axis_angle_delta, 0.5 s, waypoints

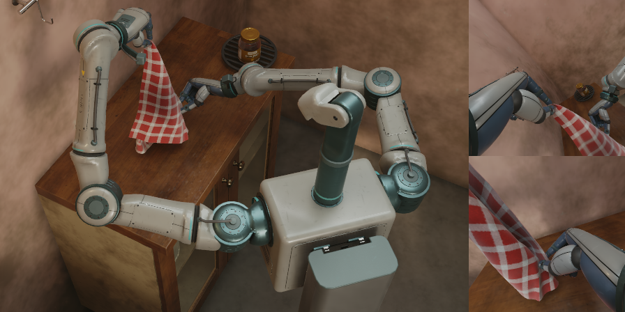R 548 216 1008, -32 77 -56, 92 39 0, 0, tips 17 43 124, 16 63 122, 6 38 88, -8 31 78, -18 32 71. L 512 291 1313, 34 -26 -91, -71 56 -42, 0, tips 15 -41 123, 17 -54 121, 7 -33 71, -8 -29 64, -17 -31 56. Camera -656 421 2358, 59 -18 -79, -27 -96 1

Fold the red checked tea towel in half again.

right position: 0.0 0.0 0.0; thumb: -0.2 0.5 -0.2; index: 0.0 -0.4 -0.1; middle: 0.1 -0.2 -0.1; ring: -0.1 0.0 0.0; little: 0.1 0.0 0.0
left position: 0.0 0.0 0.0; gripper: 0.0; thumb: 0.3 -2.5 -1.3; index: 0.4 2.0 -0.9; middle: 0.0 0.1 -0.1; ring: 0.0 0.0 -0.1; little: 0.1 0.0 0.1
